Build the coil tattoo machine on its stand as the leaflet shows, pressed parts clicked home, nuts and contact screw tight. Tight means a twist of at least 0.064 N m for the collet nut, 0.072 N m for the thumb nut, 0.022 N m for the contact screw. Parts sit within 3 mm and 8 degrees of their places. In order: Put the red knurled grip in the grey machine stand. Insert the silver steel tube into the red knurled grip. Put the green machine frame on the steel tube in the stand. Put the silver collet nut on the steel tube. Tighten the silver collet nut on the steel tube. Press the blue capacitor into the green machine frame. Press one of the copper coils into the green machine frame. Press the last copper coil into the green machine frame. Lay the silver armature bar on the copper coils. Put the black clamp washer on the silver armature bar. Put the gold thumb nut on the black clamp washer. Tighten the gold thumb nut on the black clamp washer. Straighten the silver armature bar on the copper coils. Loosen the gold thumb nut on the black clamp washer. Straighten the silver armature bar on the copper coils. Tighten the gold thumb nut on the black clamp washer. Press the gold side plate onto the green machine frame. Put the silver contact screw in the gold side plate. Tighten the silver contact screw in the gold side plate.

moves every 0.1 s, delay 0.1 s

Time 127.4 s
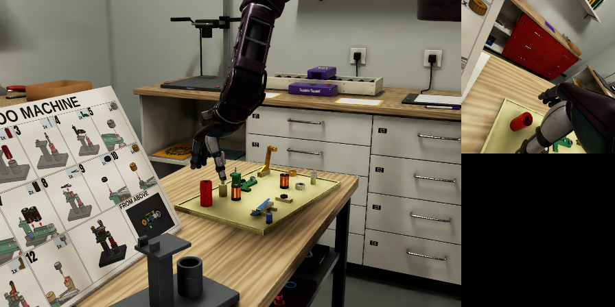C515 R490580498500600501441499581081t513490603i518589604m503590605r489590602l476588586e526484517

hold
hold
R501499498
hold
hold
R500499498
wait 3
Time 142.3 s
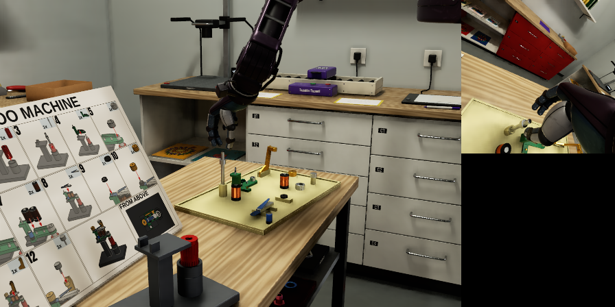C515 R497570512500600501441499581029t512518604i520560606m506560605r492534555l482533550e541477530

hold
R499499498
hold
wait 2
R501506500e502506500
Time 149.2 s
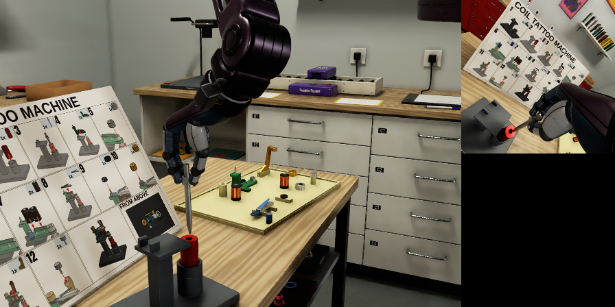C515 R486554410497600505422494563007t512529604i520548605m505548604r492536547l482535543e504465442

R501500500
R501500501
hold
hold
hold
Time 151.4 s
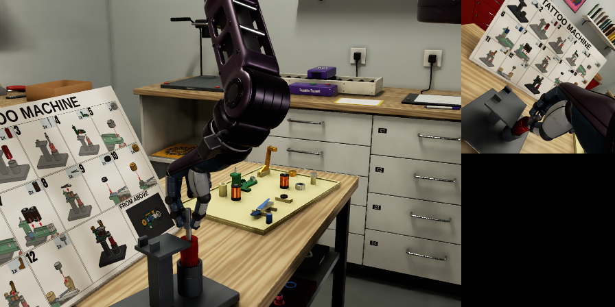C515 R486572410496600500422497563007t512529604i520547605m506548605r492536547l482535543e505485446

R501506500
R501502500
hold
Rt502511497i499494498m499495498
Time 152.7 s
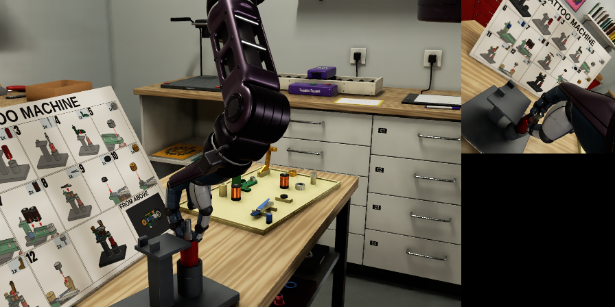C515 R486575410496600500422497563014t511525604i520550605m506552604r492536547l482535543e506487446

Rt500501500i501503500
hold
Rm500501501
hold
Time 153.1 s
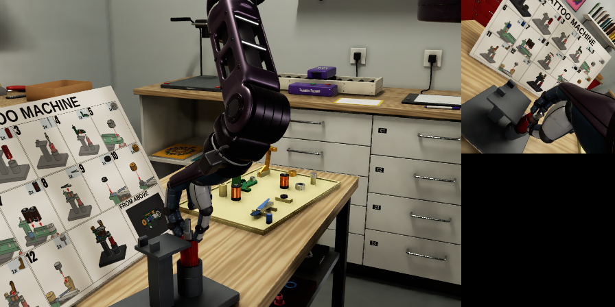C515 R486575410496600500422497563015t511525604i521553605m506553604r492536547l482535543e506487446

Ri500499500
hold
R501498500
R501490500
R501481501t500499500i500502500m500502500r500500501l500500501e496480500
R498478502t501499500m500501500r500499504e495476501
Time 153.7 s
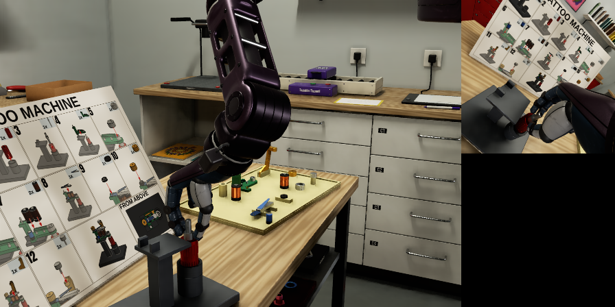C515 R486572410496600500422497563015t511526604i521552605m506554605r492536547l482535543e505483447

R495480503t501498500r500499503l501498504
R494491504r500498505l500499503
R495501505i499501500r500500503l501498503e499503507
R497506504r500501503l501499502e500508506
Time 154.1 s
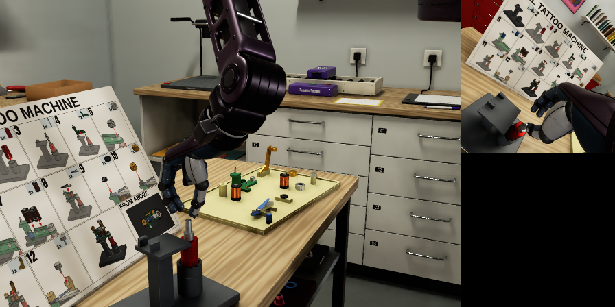C515 R484566411496600500422497563018t512524604i521554605m506555605r492534551l482533546e503479449

R499505502t500500501i500501501r500500502l501499502e501507504
R500503500
R501502500l500500501
Rr500499501l500500501
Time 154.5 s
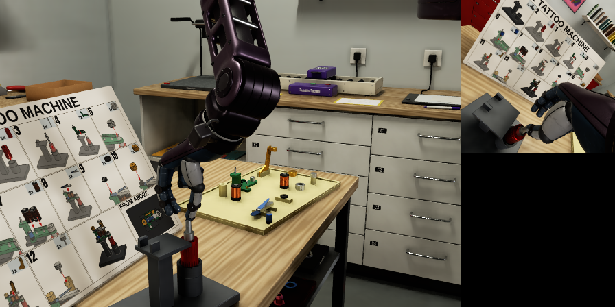C515 R483568412496600500422497563019t512524604i520555606m506555605r492535554l483532548e504481450

hold
Rt500499500l500500501
R500497500r500500501
R500488501e497487501
R500482501t500494500i500505500m500505500e497481499
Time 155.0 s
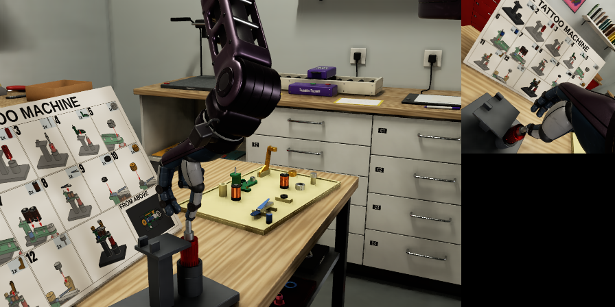C515 R483567412496600500422497563019t512524604i520555606m506555605r492534555l482532550e503479450

R502483500e498482498
R504484499500505500500e500483493
R508482498501511499500e501479487
R511479498501516499500e502474483
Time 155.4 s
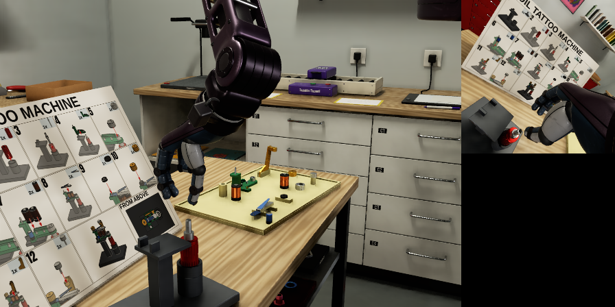C515 R484560413496600500425497567029t512518605i520560606m506560605r492534556l482532550e503471447

R514478498501518498500
R516478498500519498500e505474484
R518481499500519498500e506476484
R517486500500515499500e505483488
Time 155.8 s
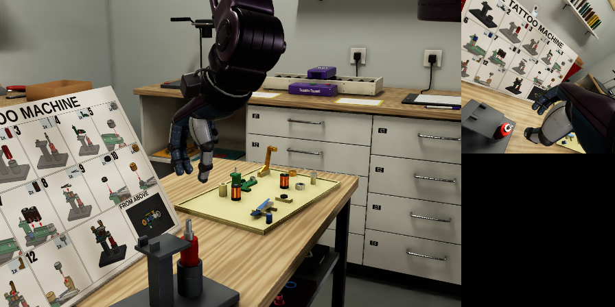C515 R489551412499600501444499583029t512518604i520560606m506560605r492534556l482532550e505461441

R513494500
R508500500500502499500
hold
R502500500
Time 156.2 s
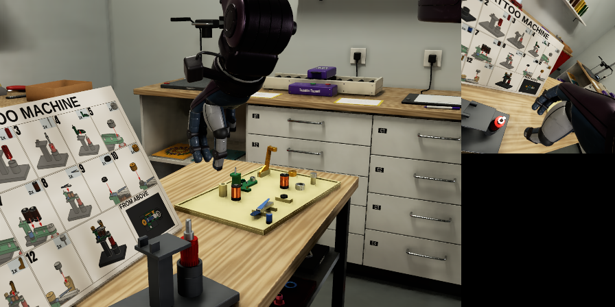C515 R494549413500600501453499588029t512518604i520560606m506560605r492534556l482532550e505459440

hold
hold
hold
R503501500499502499500
R508505502497505495500
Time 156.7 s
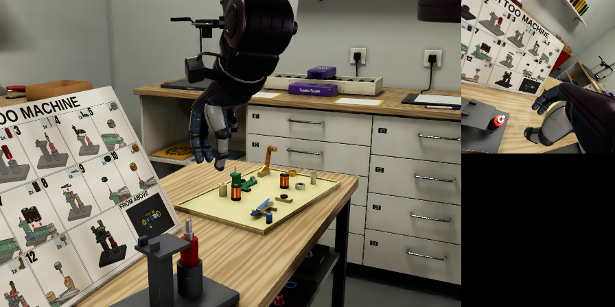C515 R494549413500600500453500588029t512518604i520560606m506560605r492534556l482532550e505459440

R516509503494509490500e496504511
R525513503490515486500e495505516
R534514501487521481500e494507523
R540512498483527477500e493511530
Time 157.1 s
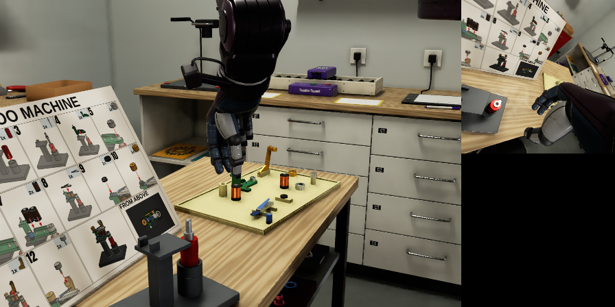C515 R504554413517597486473518595029t512518604i520560606m506560605r492534556l482532550e503461446

R544507492480533474500
R544501486478540471500e494516544
R538493479477547469500e497516547
R526484474477554469500e501517551
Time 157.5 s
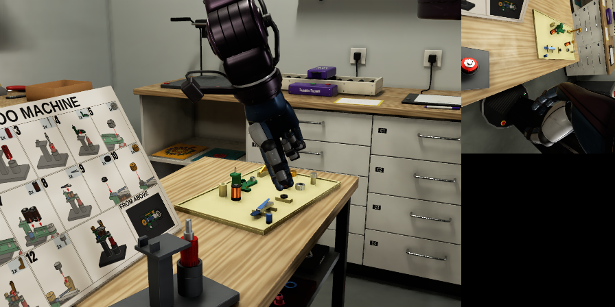C515 R521555407532577445536544582029t512518604i520560606m506560605r492534556l482532550e501467462

R510476472479559469500e505521556
R491473478482564469500e511522560
R472475488486568468500e517523562
R455481503490570468500e522521561
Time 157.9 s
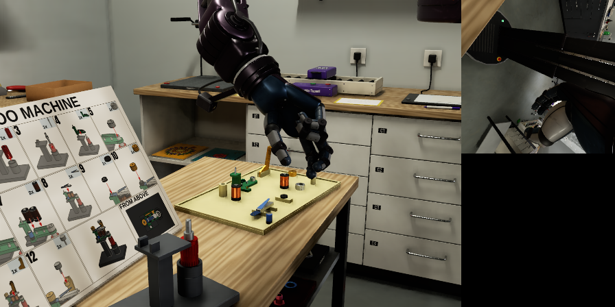C515 R518544397493551414596527508029t512518604i520560606m506560605r492534556l482532550e505475485

R445491521495571468500e528520560
R444503541500569467500e533518558
R450514559504567466500e537514555
R463524572507563466500e539511550
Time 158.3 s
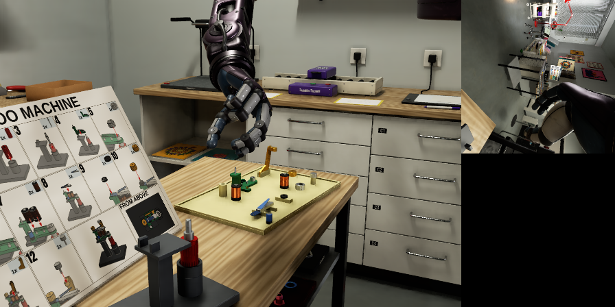C515 R495545413447566446562487423029t512518604i520560606m506560605r492534556l482532550e517481507

R479529580509559466500
R497532583512553465500
R512529579512547467500e540500534
R524525571511540469500e539500529
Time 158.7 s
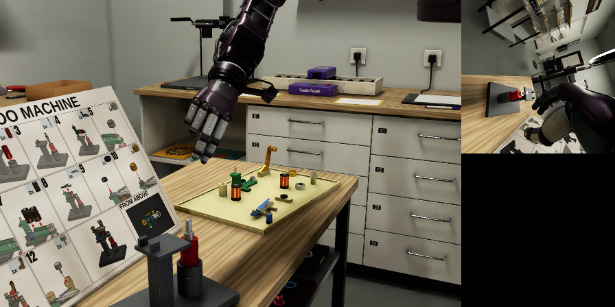C515 R492557447463593495485488402029t512518604i520560606m506560605r492534556l482532550e532483523

R531521562510534471500e535498524
R533515550509528475500e528495518
R530510538507522479500e523495514
R525506527505516484500e517496510
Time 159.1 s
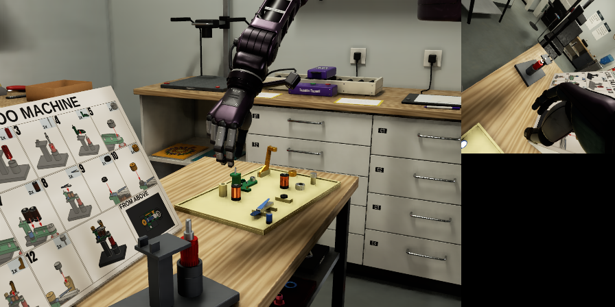C515 R506564469500599513447512416029t512518604i520560606m506560605r492534556l482532550e545481531

R517503516504510489500e511497506
R509501507
R503500502501501498500
hold
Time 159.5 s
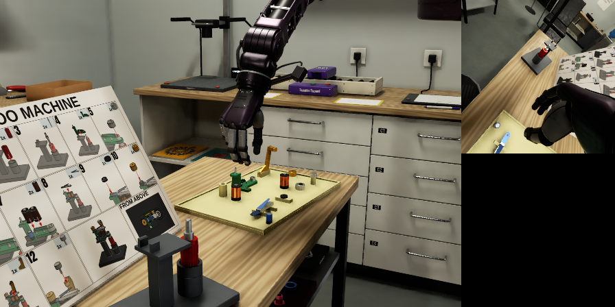C515 R511565474511598516441520422029t512518604i520560606m506560605r492534556l482532550e548481532

hold
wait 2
R500500498
R500500497
hold
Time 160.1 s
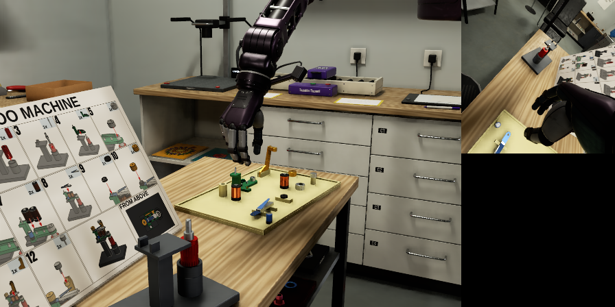C515 R511565473512598516441520422029t512518604i520560606m506560605r492534556l482532550e548481532

hold
hold
R499499510
R497499521
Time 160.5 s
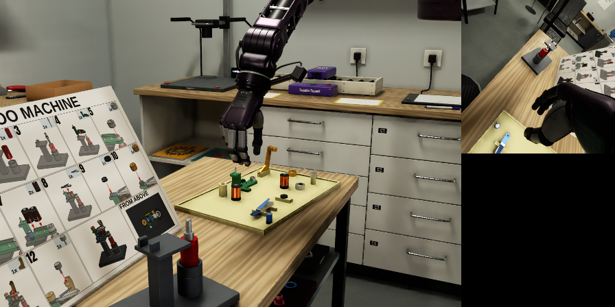C515 R511565474512598516441520422029t512518604i520560606m506560605r492534556l482532550e548480533

R494503532
R493508539
R493511544
R493513546
